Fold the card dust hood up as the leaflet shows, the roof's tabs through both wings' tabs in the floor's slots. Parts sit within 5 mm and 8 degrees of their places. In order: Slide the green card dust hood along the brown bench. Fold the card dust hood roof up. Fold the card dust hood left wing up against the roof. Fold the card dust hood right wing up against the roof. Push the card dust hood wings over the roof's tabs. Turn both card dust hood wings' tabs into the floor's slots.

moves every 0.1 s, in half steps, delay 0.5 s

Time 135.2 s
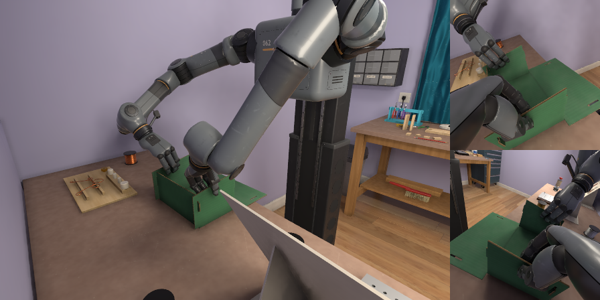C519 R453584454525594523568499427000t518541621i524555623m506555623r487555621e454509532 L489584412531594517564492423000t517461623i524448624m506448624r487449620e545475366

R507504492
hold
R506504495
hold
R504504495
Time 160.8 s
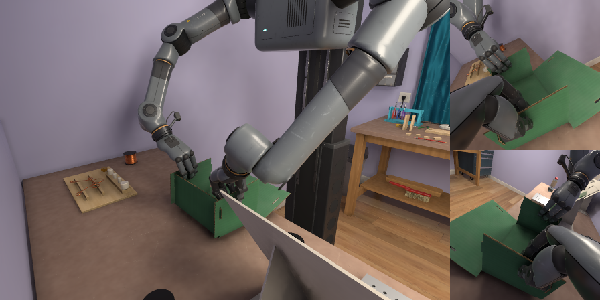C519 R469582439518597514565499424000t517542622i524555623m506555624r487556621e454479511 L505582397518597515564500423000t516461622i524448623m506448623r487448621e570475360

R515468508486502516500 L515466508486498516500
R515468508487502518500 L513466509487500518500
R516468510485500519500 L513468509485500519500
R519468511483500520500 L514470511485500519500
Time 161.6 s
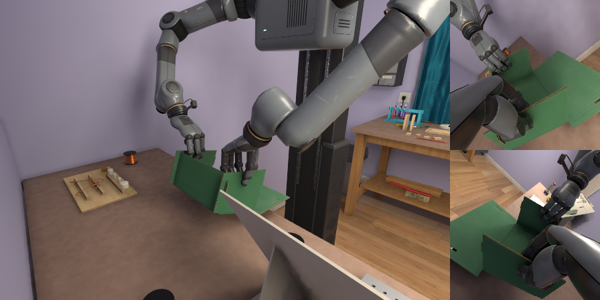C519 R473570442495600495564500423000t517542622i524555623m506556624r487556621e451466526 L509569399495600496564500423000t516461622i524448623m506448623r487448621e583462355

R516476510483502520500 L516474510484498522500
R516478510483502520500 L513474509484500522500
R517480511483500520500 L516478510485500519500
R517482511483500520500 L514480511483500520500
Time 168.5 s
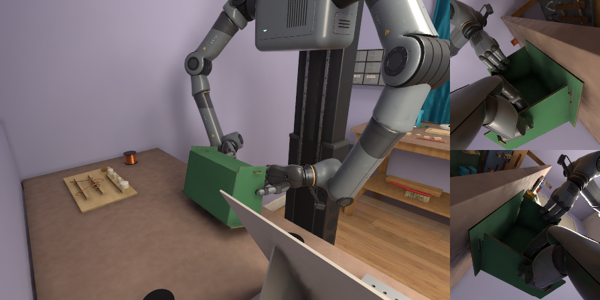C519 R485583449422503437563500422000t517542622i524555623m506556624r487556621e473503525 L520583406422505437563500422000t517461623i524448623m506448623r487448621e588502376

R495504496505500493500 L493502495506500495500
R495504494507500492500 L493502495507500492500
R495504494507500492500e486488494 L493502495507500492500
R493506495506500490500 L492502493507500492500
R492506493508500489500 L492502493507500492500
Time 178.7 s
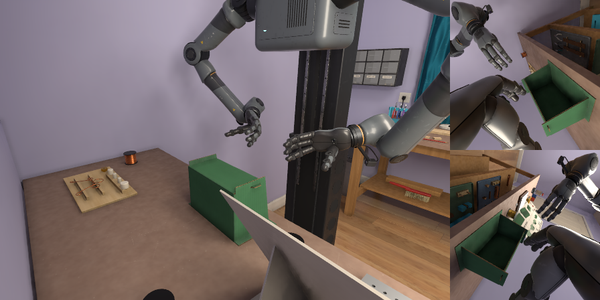C519 R510565472425530441561500421096t517487622i529606624m506607624r482607621e469491546 L554564415425531442561500421096t517513622i529394623m506393625r482393621e610481365

hold
hold
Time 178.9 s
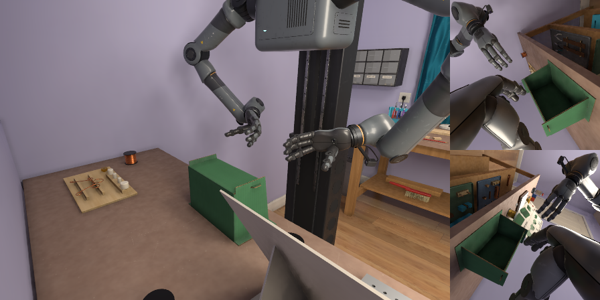C519 R510565472425530441561500421096t517487622i529606624m506607624r482607621e469491546 L554564415425531442561500421096t517513622i529394623m506393625r482393621e610481365

hold
hold
hold
hold
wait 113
done
